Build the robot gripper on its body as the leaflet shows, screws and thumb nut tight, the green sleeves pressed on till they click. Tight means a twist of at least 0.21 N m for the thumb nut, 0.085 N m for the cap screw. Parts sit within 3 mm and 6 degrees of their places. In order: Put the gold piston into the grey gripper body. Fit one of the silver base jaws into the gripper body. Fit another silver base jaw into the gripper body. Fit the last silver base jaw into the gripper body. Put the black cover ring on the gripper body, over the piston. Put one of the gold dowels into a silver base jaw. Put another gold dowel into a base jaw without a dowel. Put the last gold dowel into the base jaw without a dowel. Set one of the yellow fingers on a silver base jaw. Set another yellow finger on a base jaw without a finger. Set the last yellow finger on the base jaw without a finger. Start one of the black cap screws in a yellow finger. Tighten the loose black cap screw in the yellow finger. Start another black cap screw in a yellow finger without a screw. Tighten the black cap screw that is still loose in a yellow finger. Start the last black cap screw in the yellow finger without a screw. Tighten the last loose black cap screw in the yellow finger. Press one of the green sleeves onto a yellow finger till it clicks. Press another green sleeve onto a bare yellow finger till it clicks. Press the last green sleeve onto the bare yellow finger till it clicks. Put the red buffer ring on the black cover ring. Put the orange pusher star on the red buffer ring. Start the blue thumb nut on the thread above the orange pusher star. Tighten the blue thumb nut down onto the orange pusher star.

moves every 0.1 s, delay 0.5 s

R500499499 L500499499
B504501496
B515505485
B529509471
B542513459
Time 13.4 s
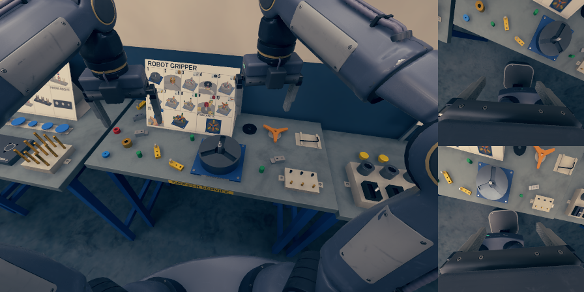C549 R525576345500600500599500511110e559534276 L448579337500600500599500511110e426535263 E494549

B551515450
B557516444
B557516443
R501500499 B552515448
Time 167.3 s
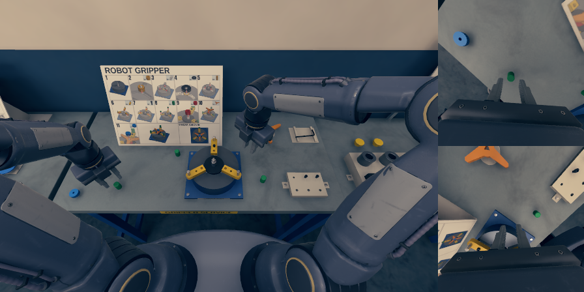C555 R527635342500600501573501431022e572539288 L410649319500600500570500571035e428533269 E500554

R553505487500460499500
R552506487500461500500
R551507487500461500500
R547510488500464499500
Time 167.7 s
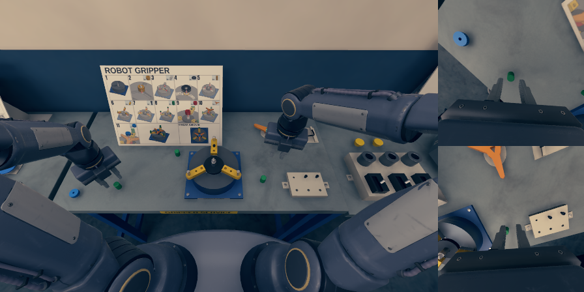C555 R549637337500600500599500483022e581538277 L410649319500600500570500571035e427533269 E500554

R532516492500475499500
R514521496500488499500
R504517498e509506509
R501509499500499500500
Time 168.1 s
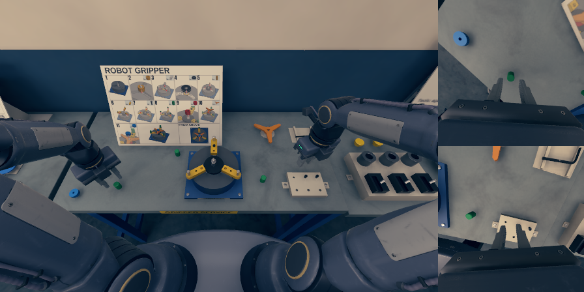C555 R572640332499600500592500540022e584537268 L410649319500600500570500571035e427533269 E500554

hold
hold
hold
hold
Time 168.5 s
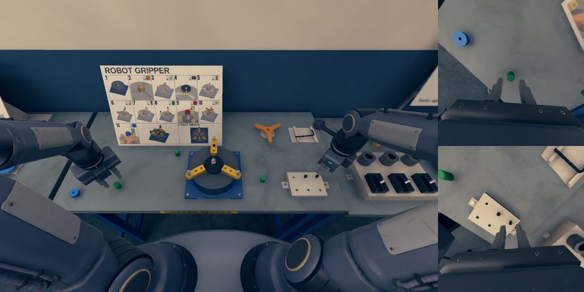C555 R586647329500600500571500570022e586538268 L410649320500600500570500571035e427533269 E500554

hold
R499499499
R498499499
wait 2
R500500499
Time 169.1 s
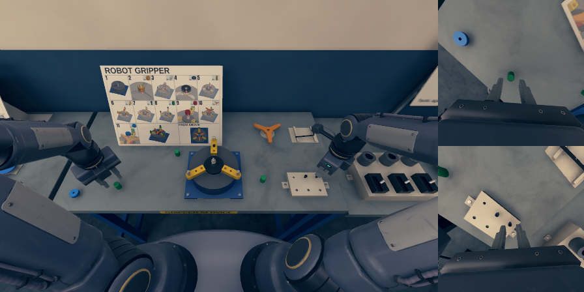C555 R586649328500600500570500571022e588539269 L410649319500600500570500571035e427533269 E500554

R500501499
R500506498
R500512498
R500514498
R500512498
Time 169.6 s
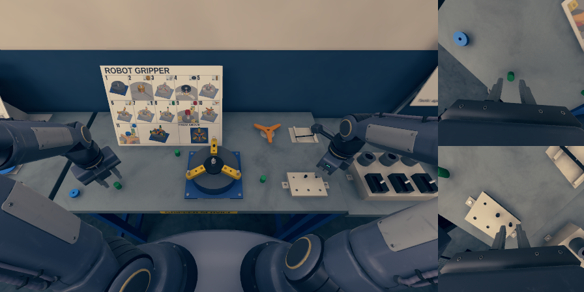C555 R586649328500600500570500571022e588539269 L410649319500600500570500571035e427533269 E500554

R500506498
hold
hold
R500499499500500500478
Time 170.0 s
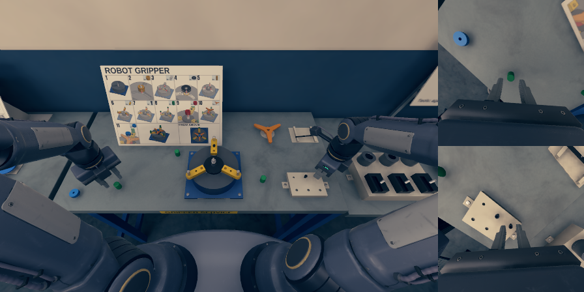C555 R586653328500600500570500571022e589540271 L410649319500600500570500571035e427533269 E500554

hold
hold
hold
hold
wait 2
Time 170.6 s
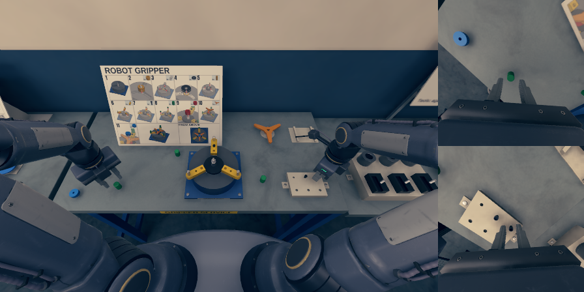C555 R586655328500600500570500571022e590541273 L410649319500600500570500571035e427533269 E500554

hold
R500486499
R498472499501499500500
R486465499501492500500
R473466498500484500500
R461474497499478499500
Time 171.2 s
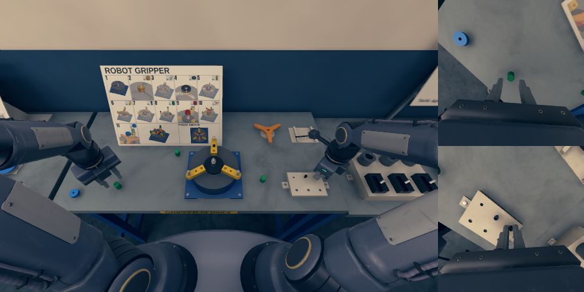C555 R586655328500600500570500571009e590541273 L410649319500600500570500571035e427533269 E500554

R452481497500473500500
R450485497500471500500
R450486497500471500500
R449485497500470500500
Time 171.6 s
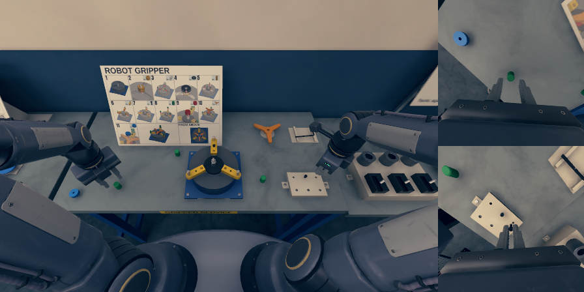C555 R582644328500600501565499576009e586538266 L410649319500600500570500571035e427533269 E500554

R450486497499471501500
R450485497499471501500
R449485497500470501500
R450486497500471500500
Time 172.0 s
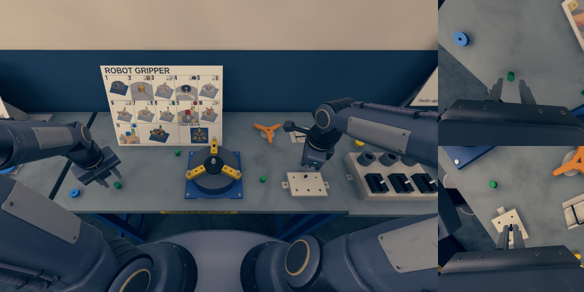C555 R562636327501600501530499595009e582536263 L410649320500600500570500571035e428533270 E500554

R450486497500471500500
R451486497500471501500e495508534
R452488497500471501500e492509536
R460500498500477500500
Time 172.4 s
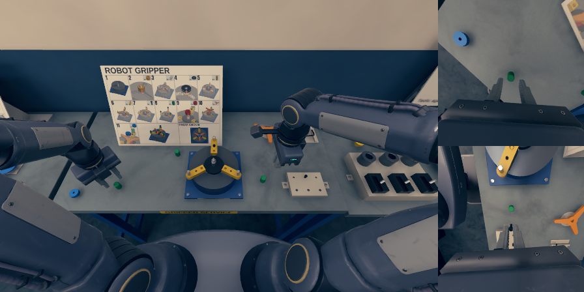C555 R541630326501600500487500599009e582536268 L410649319500600500570500571035e428533269 E500554

R470512498500483500500
R484520498500490501500
R494522499
R499517499
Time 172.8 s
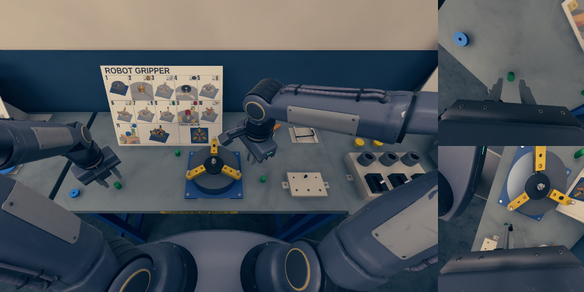C555 R520624325500600500446500584009e580539280 L410650319500600500570500571035e428533269 E500554

R501509499
hold
hold
hold
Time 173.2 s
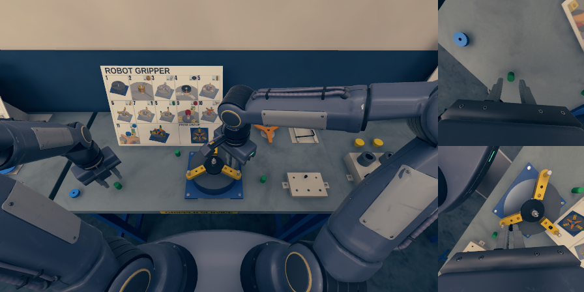C555 R509630324500600500429500570009e575543293 L411650319500600500570500571035e428533269 E500554

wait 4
R501501499
R501503499
R501504499
R500503499
R500502499
R501502499
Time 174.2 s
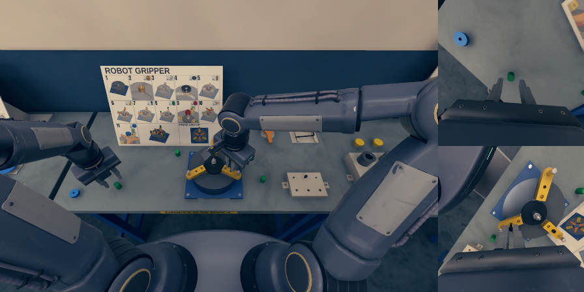C555 R509633324500600500429500571009e575544295 L410650319500600500570500571035e428533269 E500554

R501503499
R501504499
R500504499
R500504499
